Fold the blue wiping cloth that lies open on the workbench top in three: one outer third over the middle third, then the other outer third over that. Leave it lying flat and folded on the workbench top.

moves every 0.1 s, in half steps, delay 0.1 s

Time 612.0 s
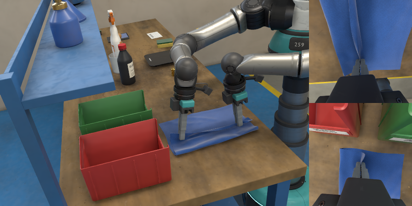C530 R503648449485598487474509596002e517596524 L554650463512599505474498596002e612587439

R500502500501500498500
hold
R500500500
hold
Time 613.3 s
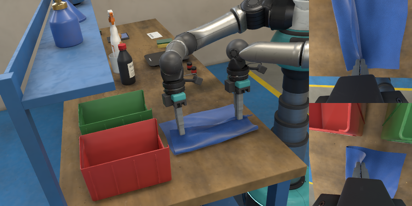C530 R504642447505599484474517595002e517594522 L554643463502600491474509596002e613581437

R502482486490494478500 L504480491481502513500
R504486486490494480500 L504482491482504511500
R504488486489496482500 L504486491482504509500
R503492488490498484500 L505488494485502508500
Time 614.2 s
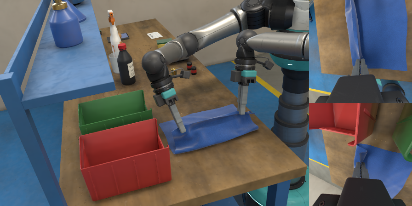C530 R505637443529592473475534591002e518593519 L555637460487595471475525593002e615575435

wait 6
R501494494498498499500 L503494495498500499500
R504488486 L504488486496500498500
R507486481498500499500e502486486 L507484481496500498500
R506486478 L506482478496500498500
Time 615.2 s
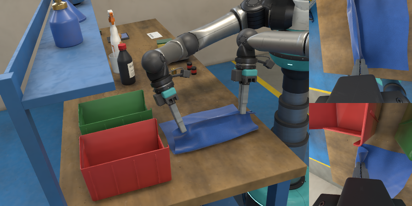C530 R506635441529592473474535590002e518593517 L556636458487594469475527593002e616574435

R506486478496500498500 L506484477494500499500
R506490477495500497500 L508488473494500499500
R506492474494500499500 L509490471495500497500
R508494473494500499500 L509494471496500498500
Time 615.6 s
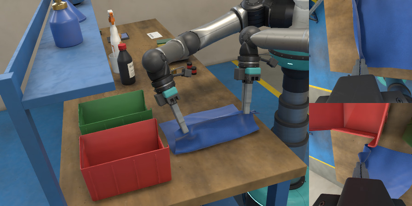C530 R507633436530591470475537589002e519591514 L557632453488593466475530592002e618571433

R507496475 L509498471496500498500
R506498477494500499500 L509498471496500498500
R506500478 L507498475496500498500
R502502486496500498500 L507500481
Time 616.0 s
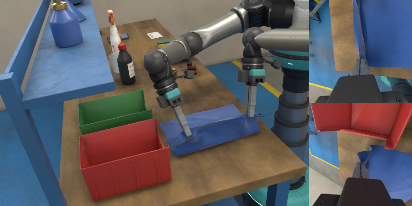C530 R508632431531589467475541588002e520590510 L559632446489593464475533591002e621570431

R502500492 L503500488
hold
hold
R498500499
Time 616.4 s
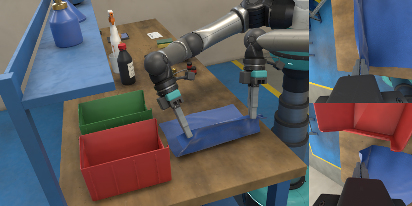C530 R509632429531589466475542587002e521591509 L559632444489592463475533591002e622570430

hold
hold
hold
R497502505497500501500 L499502506497500501500
R498502510496502500500 L498502510496500500500
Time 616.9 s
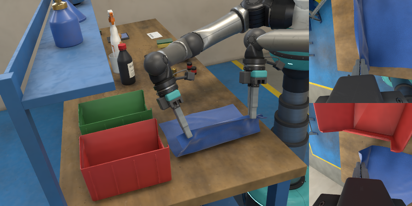C530 R509632429531589466475542587002e521590509 L559632444489592463475533591002e622570430

R496504514 L497502512
R495504515496500498500 L497502512496500498500
R496506514494500499500 L498506514494500499500
R494506517494500499500 L496506518
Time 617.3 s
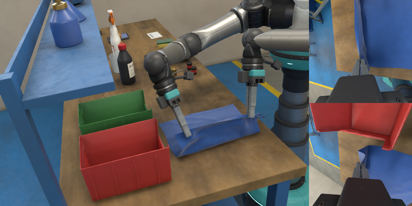C530 R508633432531588464476544586002e519592513 L559632447489591461476536590002e620570431

R494506517496500500500 L496506518496500500500
R494508517496500500500 L495508515496500498500
R496510518494500499500 L494510517495500497500
R493510519492500498500 L496510518494500499500
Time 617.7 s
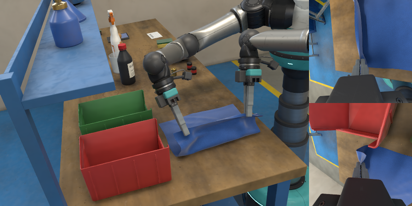C530 R507634435531587461476547585002e518594519 L558634450489590458476539589002e616570434

R494512517494500499500 L496510518
R495512515494502499500 L496512518496502500500
R494514517494502499500 L496516518
R496516518492500498500 L495518520496500500500
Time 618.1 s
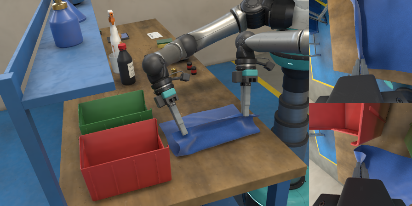C530 R506637439531585457476551583002e517597525 L557636454489589455476542588002e613571437

R494516517492500498500 L493518519496500500500
R494518517494500499500 L493520519
R495516515494500499500 L496520518497500501500
R495516515494502499500 L496518518496500500500
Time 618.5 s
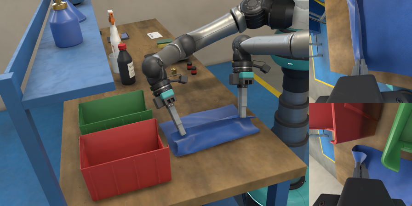C530 R505641443532582452477556580002e517599532 L555640458489587452477545586002e609574441

R495516515492502498500 L497516516496502500500
R494516517492500498500 L497516516496502500500
R495514515494500499500 L495516515496500500500e489520515
R496512514494502499500e499500526 L495514515496500500500e488516516
